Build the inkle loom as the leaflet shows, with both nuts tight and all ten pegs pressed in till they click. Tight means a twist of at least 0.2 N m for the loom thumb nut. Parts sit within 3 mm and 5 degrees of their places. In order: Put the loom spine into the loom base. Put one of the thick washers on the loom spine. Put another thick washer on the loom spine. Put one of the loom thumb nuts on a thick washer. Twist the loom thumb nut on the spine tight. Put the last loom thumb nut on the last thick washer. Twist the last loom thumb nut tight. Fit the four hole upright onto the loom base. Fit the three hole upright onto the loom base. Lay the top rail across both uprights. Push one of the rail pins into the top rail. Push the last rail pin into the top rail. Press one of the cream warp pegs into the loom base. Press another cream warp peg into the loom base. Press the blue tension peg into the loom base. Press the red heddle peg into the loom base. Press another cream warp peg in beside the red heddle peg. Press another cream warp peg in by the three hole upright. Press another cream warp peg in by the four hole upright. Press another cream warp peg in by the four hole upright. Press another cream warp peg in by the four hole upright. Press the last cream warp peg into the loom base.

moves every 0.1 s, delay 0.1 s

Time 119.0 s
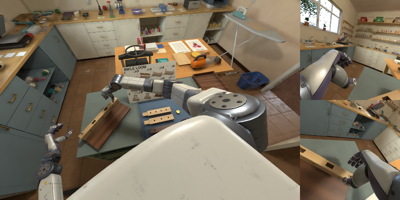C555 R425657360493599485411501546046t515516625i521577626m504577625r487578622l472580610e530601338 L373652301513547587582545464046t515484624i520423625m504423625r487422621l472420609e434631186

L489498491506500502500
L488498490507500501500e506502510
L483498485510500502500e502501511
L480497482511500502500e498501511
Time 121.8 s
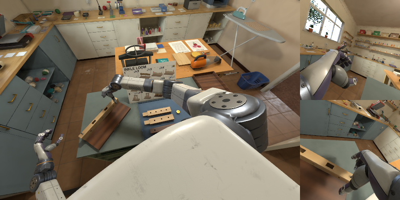C555 R425658360493599485411501546071t515488623i515606624m506543575r490540567l479539560e530601338 L364650293511531594579555473046t515484624i520423625m504423625r487422621l472420609e441633195

R519505485501495500500t501517498i500489501
R535508475502492500500t500512495i500487496
R546509466503489500500t500510488i500489491
R553510461503488500500t501510485i501486483
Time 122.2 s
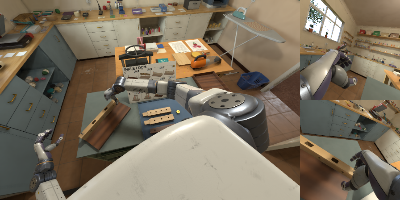C555 R432659354494599486409500541047t515506622i515592625m506543574r490540566l479539560e539602338 L364650293511531594579555473046t515484624i520423625m504423625r487422621l472420609e441633195

R554510459502487500500t501512488i501489486
R553510459502487499500t501511493i501490491
R552510460503487499500t499501499i499501501
R550510461503488499500t500508498i501493498m500500498r500500498l500500499e545487494
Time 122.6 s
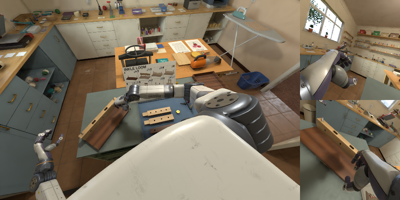C555 R453663339496599490403499524025t516519607i516576608m506543574r490540566l479539560e561603336 L364650293511531594579555473046t515484624i520423625m504423625r487422621l472420609e440633195

R551511461502487500500t500500499i501497499m500501500r500500499l499500500
R551512461502487500500t501507497i502490495m500500498r500500498l500500499
R552513460502487499500t500499500i500499500m500500501r500500501l500500501
R551512460503487499500t500504499i500494499m500500499r500500499l501500499
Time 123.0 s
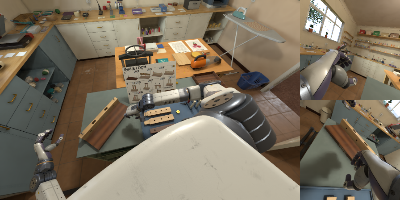C555 R472667325498600493400498509020t516523606i517571607m506544574r490540565l478539559e579597332 L364650293511531594579555473046t515484624i520423625m504423625r487422621l472420609e441633195

R551511461503488499500t500499501i499502502m500500501r500500501l500500501
R551511460502488500500
R548511462502488500500
R541510468502489499500
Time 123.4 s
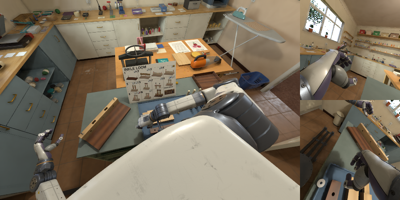C555 R495672308499600498401499490017t517524606i517569607m506543574r490540566l479539559e593590327 L364650293511531594579555473046t515484624i520423625m504423625r487422621l472420609e441633195

R530506476502492499500i500501500
R517503487
hold
hold
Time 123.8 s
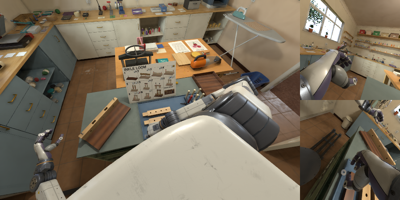C555 R508675297500600501402500478018t517523606i517570608m506543574r490540566l478539560e600586324 L364650293511531594579555473046t515484624i520423625m504423625r487422621l472420609e440633195

hold
hold
R500504500
R500508501
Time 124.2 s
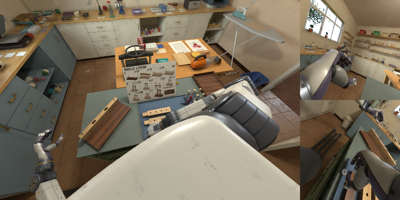C555 R508675297500600500402500479018t517523606i517571608m506543574r490540566l478539560e600585324 L364650293511531594579555473046t515484624i520423625m504423625r487422621l472420609e441633195

R500513501
R499516502
R500517501499499500500
R500514501
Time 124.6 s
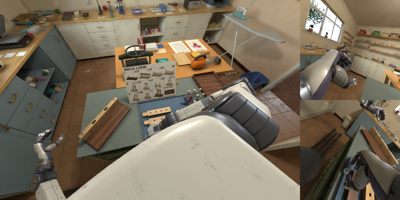C555 R508679298500600500402500479018t517523606i517571608m506543574r490540566l478539560e599588323 L364650293511531594579555473046t515484624i520423625m504423625r487422621l472420609e441633195

R500511501500500500500
R500509500
R500506500
R500503500
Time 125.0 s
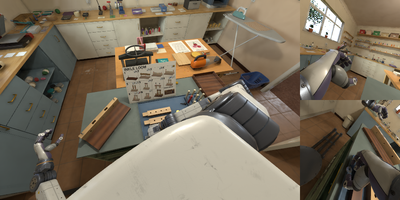C555 R508684298500600500402500478018t517523606i517571608m506543574r490540566l478539560e597591323 L364650293511531594579555473046t515484624i520423625m504423625r487422621l472420609e441633195

hold
hold
Rt501505500i501496501
hold
Ri500496500
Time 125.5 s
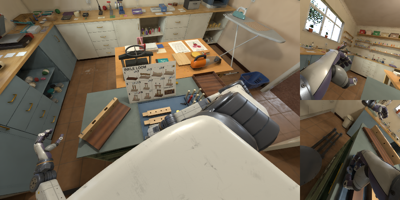C555 R508685298500600500402500478016t517525606i517569607m506543574r490540566l478539560e597591323 L364650293511531594579555473046t515484624i520423625m504423625r487422621l472420609e441633195

Ri500495500
Rt500501500
Rt500497500i501496500
Ri500496500
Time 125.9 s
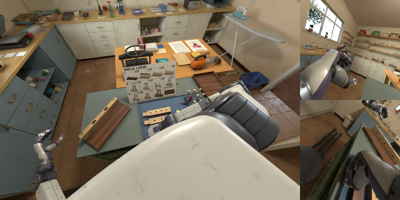C555 R508685298500600500402500478010t517529606i518564607m506543574r490540566l478539560e597591323 L364650293511531594579555473046t515484624i520423625m504423625r487422621l472420609e441633195

Ri500496500
Ri500496501
Ri501496501
R501499500i501496501
